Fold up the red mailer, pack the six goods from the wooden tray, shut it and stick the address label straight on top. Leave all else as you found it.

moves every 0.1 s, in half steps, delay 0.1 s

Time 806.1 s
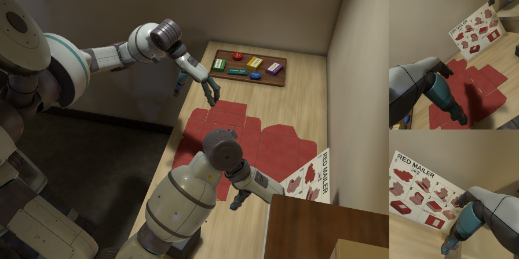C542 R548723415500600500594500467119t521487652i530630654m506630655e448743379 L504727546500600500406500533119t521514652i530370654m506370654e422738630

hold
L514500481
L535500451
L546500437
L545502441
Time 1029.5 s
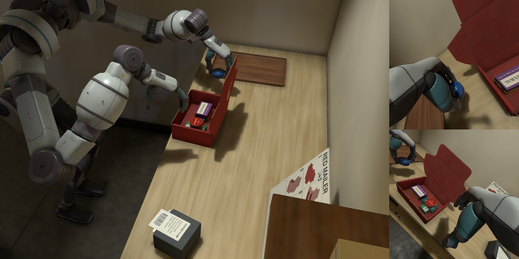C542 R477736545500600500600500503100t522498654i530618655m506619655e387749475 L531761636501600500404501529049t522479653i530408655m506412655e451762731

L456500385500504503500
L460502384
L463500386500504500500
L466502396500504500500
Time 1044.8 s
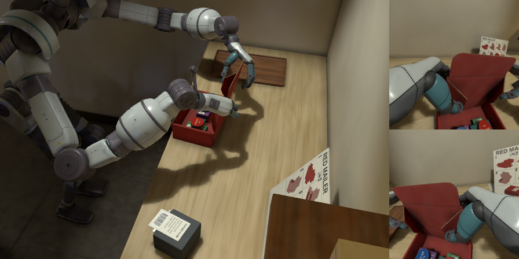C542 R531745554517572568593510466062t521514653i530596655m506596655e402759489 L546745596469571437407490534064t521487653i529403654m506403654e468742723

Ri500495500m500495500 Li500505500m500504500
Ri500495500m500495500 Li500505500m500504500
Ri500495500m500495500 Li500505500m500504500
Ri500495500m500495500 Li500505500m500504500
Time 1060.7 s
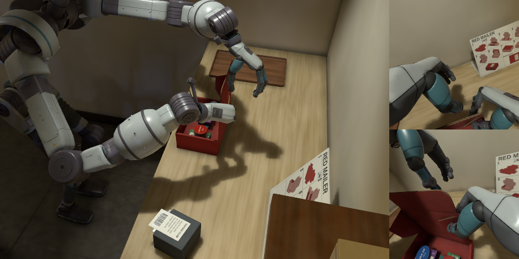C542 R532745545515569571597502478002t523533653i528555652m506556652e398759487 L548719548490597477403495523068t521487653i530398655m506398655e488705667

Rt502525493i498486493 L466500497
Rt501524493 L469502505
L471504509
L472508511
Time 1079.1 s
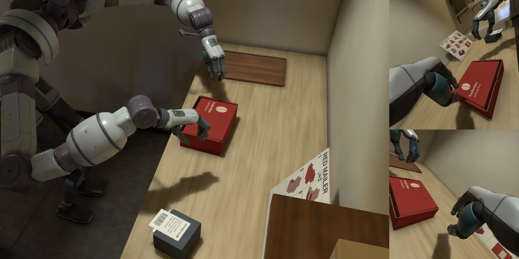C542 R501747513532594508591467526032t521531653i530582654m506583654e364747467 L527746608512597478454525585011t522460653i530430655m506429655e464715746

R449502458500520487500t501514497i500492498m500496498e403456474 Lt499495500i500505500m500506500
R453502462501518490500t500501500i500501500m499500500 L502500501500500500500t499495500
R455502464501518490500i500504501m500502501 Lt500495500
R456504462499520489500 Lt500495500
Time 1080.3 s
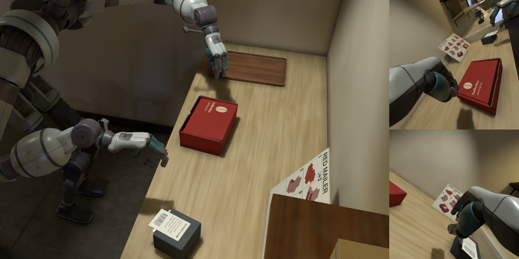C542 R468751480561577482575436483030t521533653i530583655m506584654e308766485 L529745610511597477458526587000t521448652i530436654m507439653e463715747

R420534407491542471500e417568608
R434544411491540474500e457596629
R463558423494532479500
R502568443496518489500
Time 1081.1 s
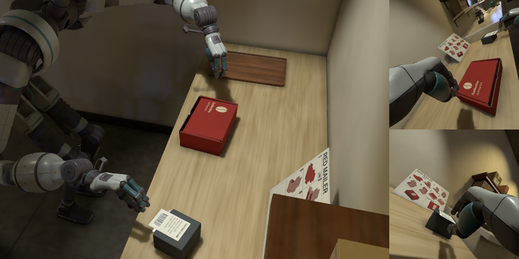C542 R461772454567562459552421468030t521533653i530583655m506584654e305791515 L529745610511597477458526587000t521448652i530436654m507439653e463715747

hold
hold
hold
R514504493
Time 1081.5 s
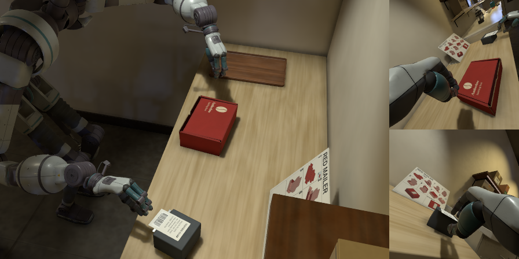C542 R462773454567562459552421468030t521533653i530583655m506584654e306791516 L528745610511597477458526587000t521448652i530436654m507439653e463715747

R529508488
R533508483
R530504484
R527502484
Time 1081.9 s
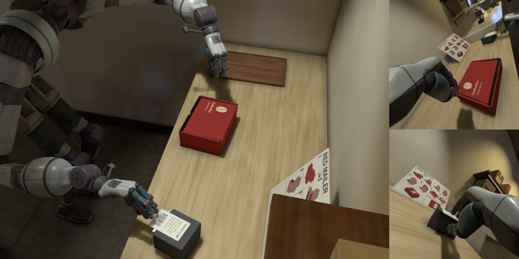C542 R468775451567562459552421468030t521533653i530583655m506584654e312792513 L529745610511597477458526587000t521447652i530436654m507439653e463715747

R527500484
R526500483
R524500484
R516500490
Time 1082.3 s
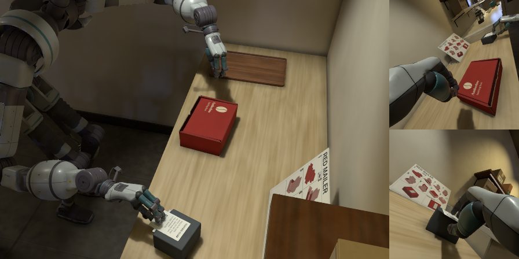C542 R473775447567562459552421468030t521533653i530583655m506584654e318792510 L529745610511597477458526587000t521447652i530436654m507439653e463715747

hold
hold
hold
hold
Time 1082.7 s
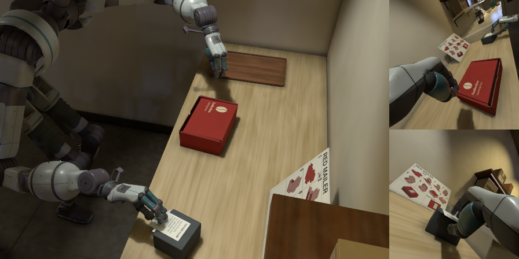C542 R474774447567562459552421468030t521533653i530583655m506584654e318792510 L528745610511597477458526587000t521447652i530436654m507439653e463715747

Rt500502500i500498500m500498500
Rt500505500i500495500m500495500
hold
Rt500505500i500495500m500495500
Rt500504500i500495500m500495500
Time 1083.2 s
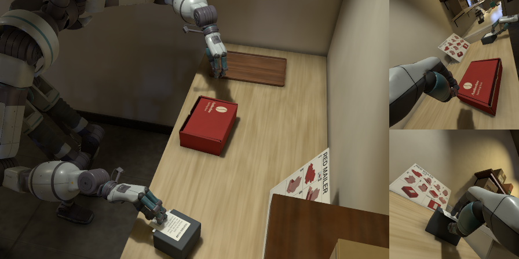C542 R474774447567562459552421468020t522538653i530578655m506579655e318792510 L529745610511597477458526587000t521447652i530436654m507439653e463715747

Rt500504500i500495500m500495500
Rt500504500i500495500m500495500
Rt500504500i500495500m500495500
Rt500504500i500494500m500500499
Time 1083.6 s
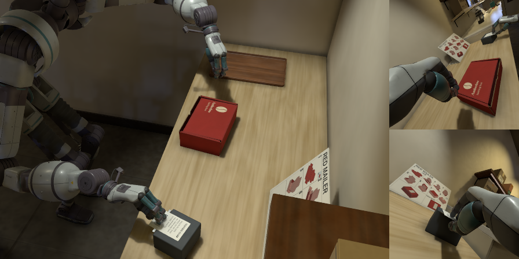C542 R474774447567561459552421468011t522542653i530573655m506574655e318792510 L529745610511597477458526587000t521447652i530436654m507439653e463715747

Rt500504500i500499500m500500499
Rt500504500
Rt500505500
Rt500502499i500495499
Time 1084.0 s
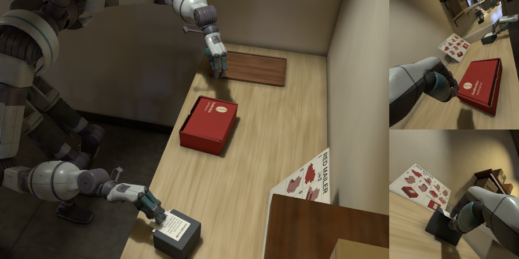C542 R474774447567562459552421468008t522545654i530573655m506574654e318792510 L528745610511597477458526587000t521447652i530436654m507439653e463715747

Rt500506498i500491498m500498500
Rt501509497i500489497m500497499
hold
Rt500504499i500493498m500500499
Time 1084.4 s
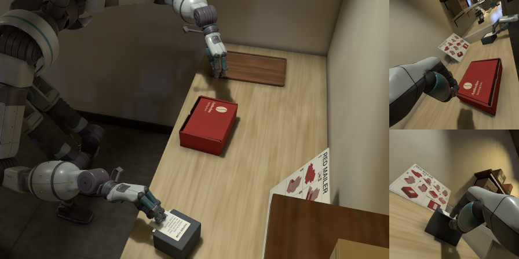C542 R474774447567561458552421468003t522549652i530571655m506572654e318792510 L528745610511597477458526587000t521447652i530436654m507439653e463715747

Rt500501499
R501502498t500502499i499492497m500499500
R501496498t500503499m500499500
R500492500t500505499
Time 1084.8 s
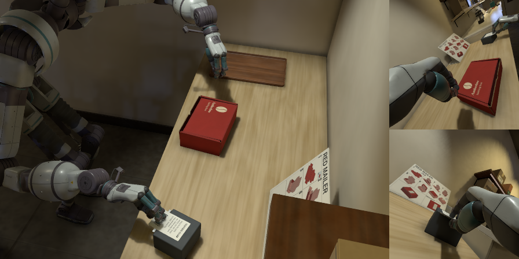C542 R474773447567561459552421468002t522548652i529570655m506572653e319792510 L529745610511597477458526587000t521447652i530436654m507439653e463715747

R500490500t501506498i500492497
R500488500t501507498m500499500
R500486500i500492498m500498500
R500482500i500492497
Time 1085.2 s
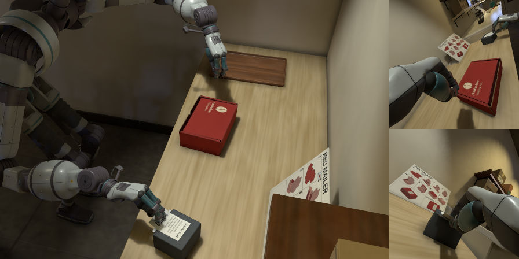C542 R474771446567562459552421468000t522550652i530568654m506571653e319791509 L529745610511597477458526587000t521447652i530436654m507439653e463715747

R500482500t500506498
R499488502t500507498m500499499
Ri500494498m500498499
R500500500
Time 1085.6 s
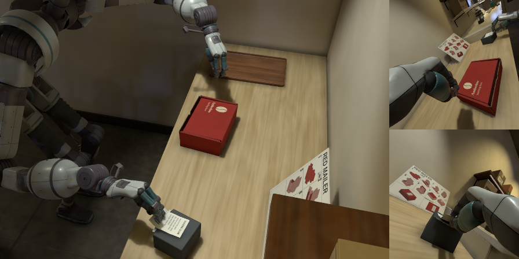C542 R474769447567562459552421468000t522551652i530566654m506571654e319790507 L528745610511597477458526587000t521447652i530436654m507439653e463715747

Rt501506498
R500496500
R500484500
R500468500
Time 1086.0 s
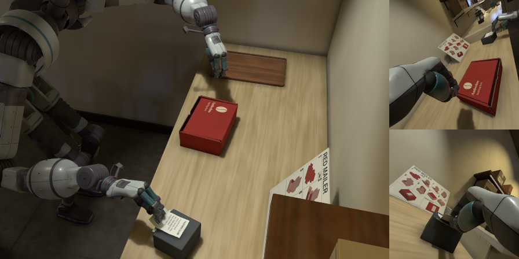C542 R474767447567562459552421468000t522551652i530566654m506571653e319790506 L529745610511597477458526587000t521447652i530436654m507439653e463715747

R500460500e499480473
R499460502
R500456506
R502450510
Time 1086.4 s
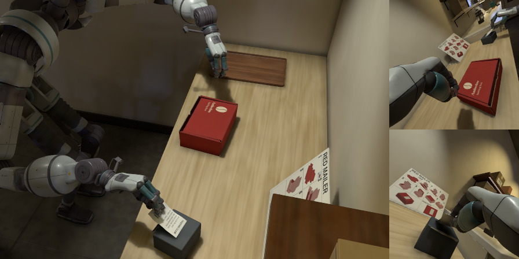C542 R474759447567562459552421468000t522551652i530566654m506571653e319786501 L528745610511597477458526587000t521447652i530436654m507439653e463715747

R502446513m500497498
R501444514
R500444516
R500450516
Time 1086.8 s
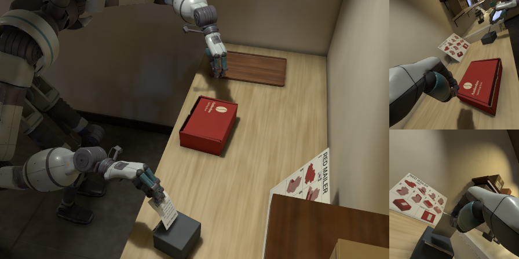C542 R475747450567562459552421468000t522551652i530566654m506570653e321783496 L529745610511597477458526587000t521447652i530436654m507439653e463715747

R501468508
hold
hold
hold
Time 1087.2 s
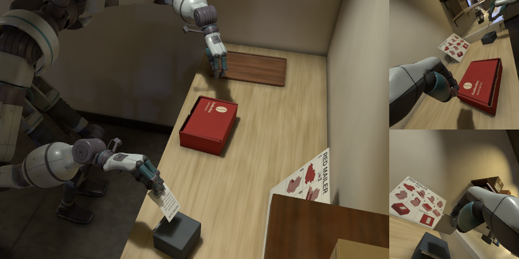C542 R475743451567562459552421468000t522551652i530566654m506570653e322781494 L529745610511597477458526587000t521447652i530436654m507439653e463715747

R511500539501498498500e511514512 L504502493497506500500
R524500579503496497500e528532529 L509504484496512499500
R531502601502496494500e539544544 L510506479496514499500
R533502605504494493500e542546549 L510506479497514500500
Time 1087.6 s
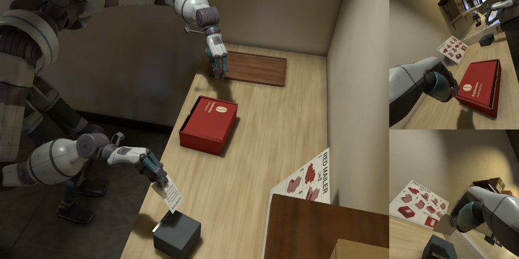C542 R479743465569561461551420468000t522551652i530566654m506570653e327787500 L530745607510596474464528589000t521447652i530436654m507439653e465716744

R532500607505494494500e546546553 L507506480497514500500
R533498608504494495500e551544554 L507506480497512500500
R533498608502494494500e551542560 L507506480496512499500
R535500609502494494500e550540564 L510508479496514499500e513506479
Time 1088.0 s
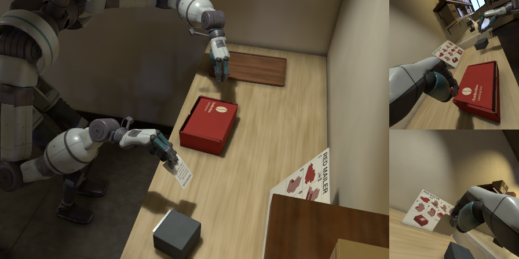C542 R486743488573559465549419467000t522551652i530566654m506570653e337797512 L531747602507595471473530592000t521447652i530436654m507439653e467718740

R532500610505494494500e550538567 L510508479497514497500e512506476
R532502607505494494500e548536570 L508506478497514497500
R533502605504494493500e547534575 L507508480497514500500
R536502605502494494500e545528576 L508506478497514500500
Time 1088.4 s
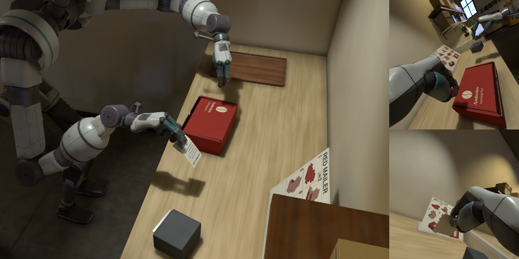C542 R493743511577556470547418467000t522551652i530566654m506570653e348805527 L533748598505595468483532593000t521447652i530436654m507439653e470721735

R534504604503494497500e545524579 L510506479496514499500
R534506601503496497500e543522582 L510506479496514499500
R536508600503498497500e540514558 L509508481497514500500
R538506596501498498500e539504528 L509504481497514500500
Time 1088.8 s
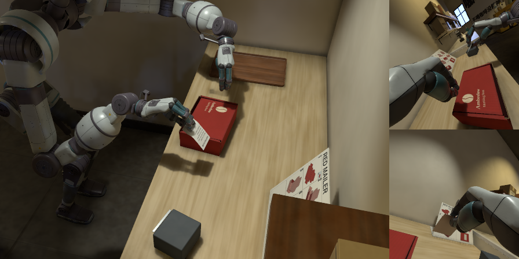C542 R500744533579555472545417466000t522551652i530566654m506570653e357809544 L535750593502594465493535594000t521447652i530436654m507439653e473724728

R538506594e541496504 L510504479497512500500
R536508592e545492494 L508506478498512499500
R535510591e546492495 L508508478497514497500
R535510588e548488491 L509506481496512499500
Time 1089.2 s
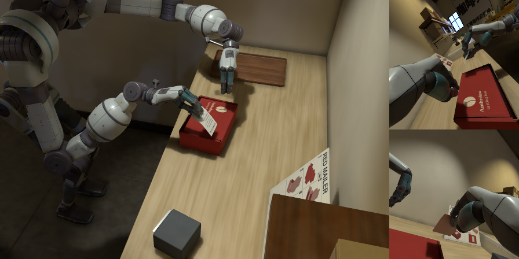C542 R508745553579554473545417466000t522551652i530566654m506570653e367808545 L536751589499593463503537593000t521447652i530436654m507439653e475726721

R530516576e537492503 L505502488497508500500
R523520559e527494499
R515524547e519494487
R512522535e512496492
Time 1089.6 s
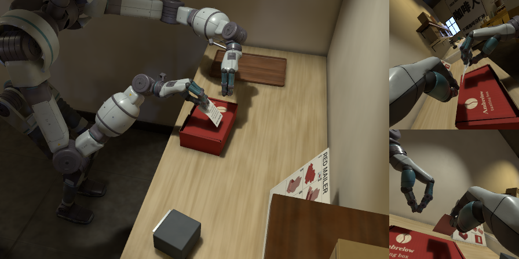C542 R513749567579554473545417467000t522551652i530566654m506570653e373807544 L537751587498593462506538592000t521447652i530436654m507439653e476727719

R507514519i499495498m500496498e504500501 L500500500
R503506508
hold
hold
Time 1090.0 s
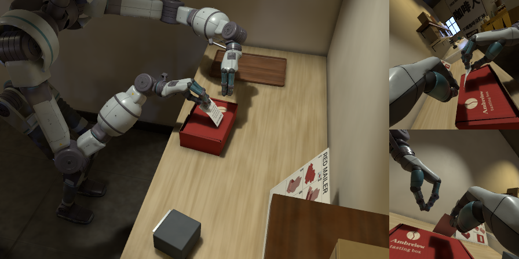C542 R514751569579555473545417467000t522551652i529566654m506569652e374807545 L537751587498593462506538592000t521447652i530436654m507439653e476727719

R503508500503500503500
R506516500503500505500
R507520501505500507500e507496492
R504518501505500507500e509494481
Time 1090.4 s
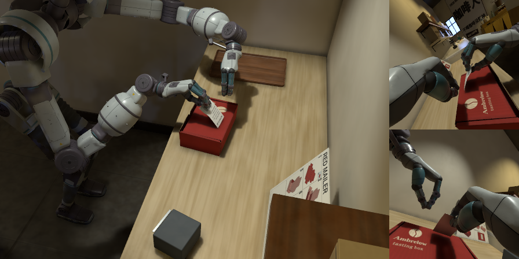C542 R515754569578558474548420465000t522551652i529566654m505569652e374806545 L537751587498593462506538592000t521447652i530436654m507439653e476727719

R497518500e498498487
R489520504e484504497
R485520505e479504500
R483520507e477504502
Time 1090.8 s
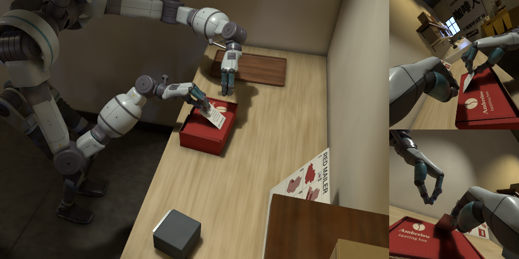C542 R513758570577559475549421464000t522551652i529566654m505569652e372807543 L537751587498593462506538592000t521447652i530436654m507439653e476727719

R486520507
R488522505 L498504496
R489522504 L491516477499504502500
R490524502 L484528454496508502500
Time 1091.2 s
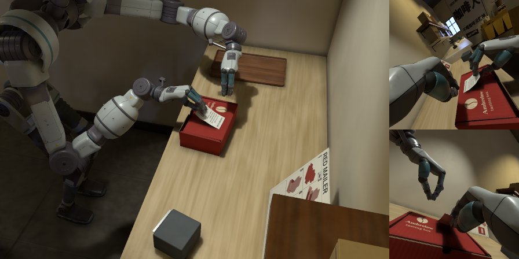C542 R511762571577559475549421464000t522551652i529566654m505569652e369807544 L537751587497593462506538592000t521447652i530436654m507439653e476728719

R492526501 L479536442494510500500
R493524502 L479536442494510500500e505526457
R496514502 L479536450496508499500e504522461
L484536460497506500500e501522469
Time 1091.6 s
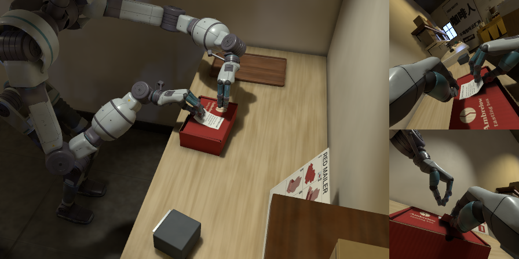C542 R509767572577559475549421464000t522551652i529566654m505569652e364808544 L532760574494591459513541590000t521447652i530436654m507439653e477734709

L488538468e500522476
L490540475e497520482
L492536482498500499500e496518489
L495528490
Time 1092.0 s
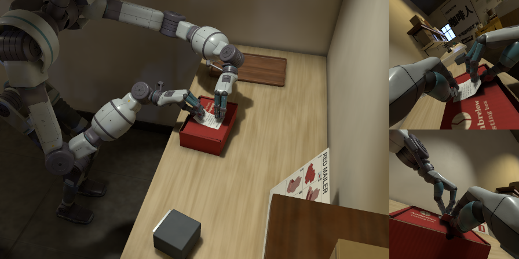C542 R509767572577559475549421464000t522551652i529566654m505569652e364809544 L530767568493591459515542590000t521447652i530436654m507439653e477738705

L498524499
L498526499m500505497
hold
L498524499
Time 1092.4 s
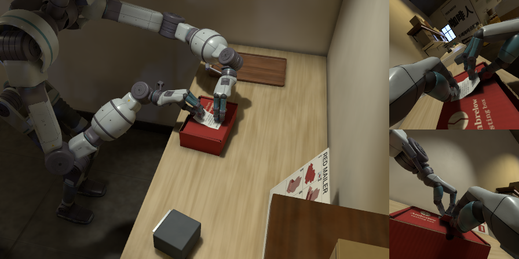C542 R509767572577559475549421464000t522550652i529566654m505569652e364809544 L529769568493590458515543589000t520445651i530435655m506438653e476740704

Rt500506498
hold
hold
L500514497
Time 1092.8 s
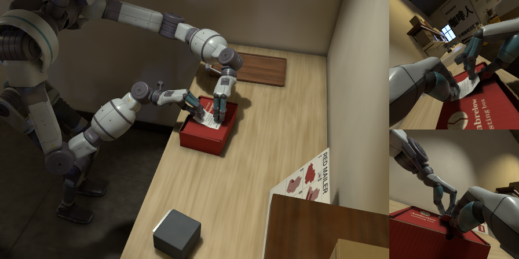C542 R509767572577559475549421464000t522550652i529566654m505569652e364809544 L529769568493590458515543589000t520445651i530435655m506438653e476740704

L500506497
R501500496500496500500 L500504497
R499500492500492500500
R498500490500490500500
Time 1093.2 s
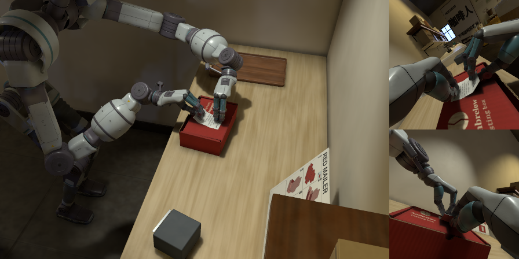C542 R509767571577559477550421465000t522550652i529566654m505569652e363808542 L529769568493590458515543589000t521446652i530435655m506438653e476740704

R498500490500490500500e492488461
hold
hold
hold
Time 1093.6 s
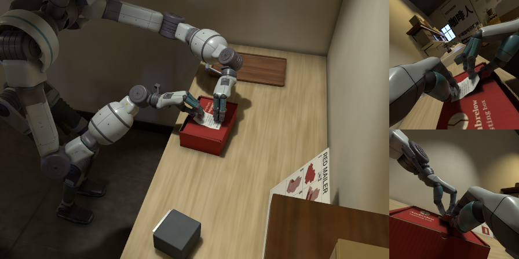C542 R509767570578559480552421468000t521550652i529566654m505569652e362807537 L529769567493590458515543589000t521446652i530435655m506438653e476740704

hold
Rt500505499i500496499m501498500 L502518501
Rt500503499i500497499m501499500 L502528501
L500528500
